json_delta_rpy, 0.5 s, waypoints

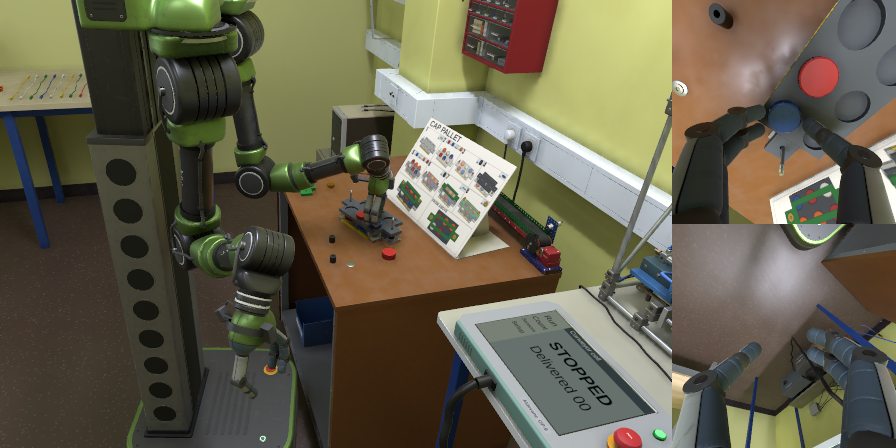R 207 -466 116, 16 0 -99, 55 83 9, 50, tips 0 -34 146, 12 33 146, -12 33 146. L 465 204 67, -2 -3 -100, 41 91 -4, 41, tips 0 29 145, 12 -28 146, -12 -28 146. Base. Camera 294 -1140 826, 4 86 -50, 100 -2 4

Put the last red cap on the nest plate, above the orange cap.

{"right": {"position": {"x": 0.1, "y": 0.5, "z": 0.3}, "thumb": {"thumb_x": 0.0, "thumb_y": 0.1, "thumb_z": 0.2}, "index": {"index_x": 0.0, "index_y": 0.3, "index_z": 0.0}, "middle": {"middle_x": 0.0, "middle_y": 0.3, "middle_z": 0.0}}, "left": {"position": {"x": 12.0, "y": -76.5, "z": 36.3}, "rotation": {"roll": -0.1, "pitch": -0.3, "yaw": -8.2}, "grip": 0.46, "thumb": {"thumb_x": 0.0, "thumb_y": 8.9, "thumb_z": 0.0}, "index": {"index_x": 0.0, "index_y": -8.0, "index_z": 0.0}, "middle": {"middle_x": 0.0, "middle_y": -8.0, "middle_z": 0.0}}}
